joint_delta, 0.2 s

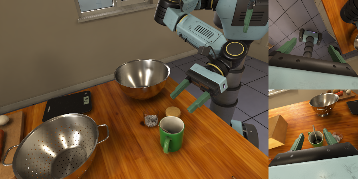R joints 94 20 -112 83 -146 90 -68, 637 -209 174, 70 -57 -44, -63 -78 1, 66. L joints 109 16 -82 101 110 -99 88, 360 9 308, 0 0 -100, 0 -100 0, 110. Torso joints 356. Camera 1035 -167 511, -73 -36 -58, -37 92 -11

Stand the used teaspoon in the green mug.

R517502508524514522496500 L500500500499500500500500
